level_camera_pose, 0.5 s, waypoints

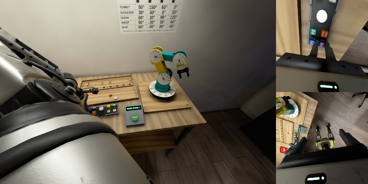R 284 -59 144, 0 100 0, 71 0 -71, 110. L -283 431 296, 0 100 0, 18 0 -98, 22. Base. Head 45 43. Camera 477, 0 68 73, 100 0 0
R571485286500600500571500429110 L429608324500600500518500402022 B500500500 E500500

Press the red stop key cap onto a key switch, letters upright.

L434601332500600500497500400028
